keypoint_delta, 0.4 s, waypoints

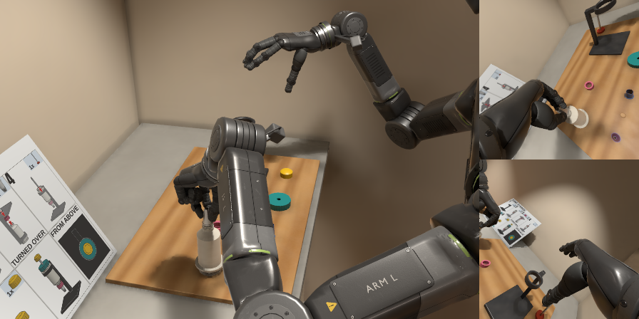R 67 418 1126, -56 82 -16, -78 -58 -22, 96, tips 15 -12 123, 21 106 124, 4 106 125, -13 107 122, -28 104 102. L -64 552 773, 0 100 1, 66 1 -75, 6, tips 15 -35 125, 24 -54 126, 6 -58 125, -10 -42 58, -22 -41 53. Base. Camera 700, 0 49 87, 100 1 0

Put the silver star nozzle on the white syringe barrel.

Rt500500500 L500503501496501504504501495t500496499i499502499m500503499r500500500l500500500 B500500500
